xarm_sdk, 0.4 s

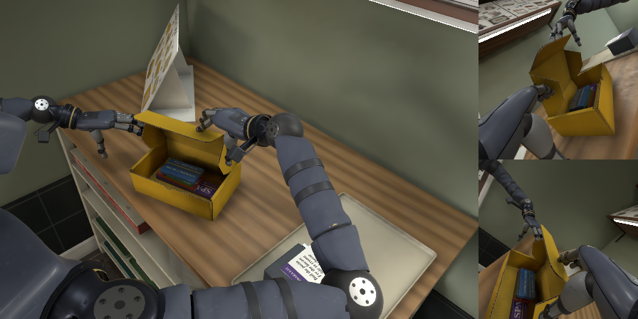R 529 -111 1100, 14 43 -89, 29 84 45, 93, tips 15 -8 124, 21 99 126, 4 101 126, -13 102 122, -28 101 104. L 523 170 990, 25 -46 -85, -41 74 -53, 96, tips 15 24 116, 21 -117 117, 4 -119 118, -12 -119 114, -28 -114 95. Base. Camera -72 -450 1653, 69 31 -66, 44 -90 3
right.set_servo_cartesian([529.4, -110.8, 1100.0, 153.0, -0.2, 161.1])
right.set_gripper_position(822)
right.move_thumb(14.8, -7.8, 124.3)
right.move_index(21.0, 98.6, 126.3)
right.move_middle(3.8, 101.4, 125.6)
right.move_ring(-12.9, 101.9, 121.7)
right.move_little(-27.8, 101.0, 104.1)
left.set_servo_cartesian([523.3, 169.6, 990.2, -148.1, -0.1, -151.2])
left.set_gripper_position(850)
left.move_thumb(15.0, 24.3, 116.4)
left.move_index(21.3, -117.4, 116.8)
left.move_middle(4.0, -118.7, 117.7)
left.move_ring(-12.3, -119.4, 113.9)
left.move_little(-27.5, -113.8, 95.2)
base.move(0.0, 0.0, 0.0)

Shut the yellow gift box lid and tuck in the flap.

right.set_servo_cartesian([530.7, -111.5, 1098.4, 153.2, -0.2, 161.0])
right.set_gripper_position(850)
right.move_thumb(14.9, -7.8, 124.4)
right.move_index(20.8, 107.3, 121.8)
right.move_middle(3.8, 100.7, 126.0)
right.move_ring(-12.9, 102.1, 121.6)
left.set_servo_cartesian([523.8, 169.2, 990.0, -148.2, -0.1, -151.2])
left.move_thumb(15.0, 24.5, 116.3)
left.move_index(21.4, -117.8, 116.6)
left.move_middle(4.0, -118.2, 118.3)
left.move_ring(-12.3, -120.1, 113.5)
left.move_little(-27.8, -115.0, 93.6)
base.move(0.1, 0.0, 0.0)
